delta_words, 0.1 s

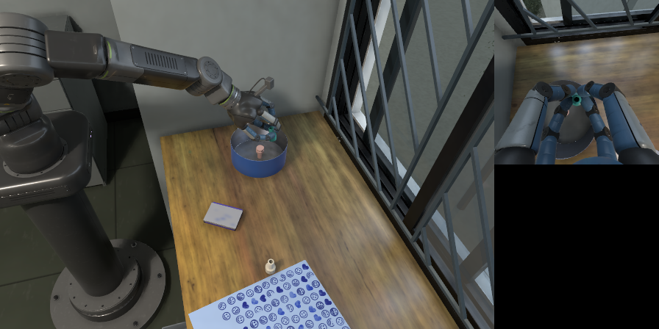R 71 647 749, 70 71 9, -40 50 -77, 14, tips 0 -14 144, 13 0 143, 3 16 145, -16 -3 145. Camera 1540, 0 73 69, 100 0 0

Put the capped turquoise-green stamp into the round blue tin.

R right 3 down 24 away 32 tipaway 0 close 14t500500500i499500500m498495498r505502498
